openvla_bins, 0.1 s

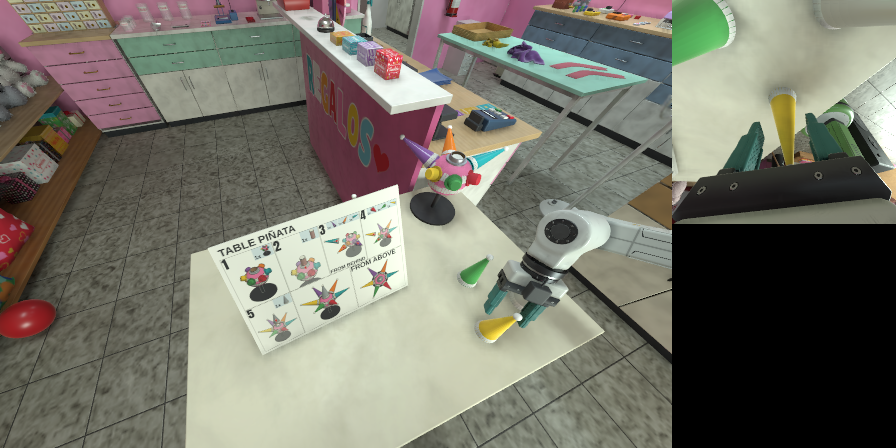R 390 205 515, -17 86 47, 91 33 -26, 59. Base. Head -20 52. Camera 1400, 0 -62 -79

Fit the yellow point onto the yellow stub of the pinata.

127 133 130 128 128 128 160 128 128 128 128 128
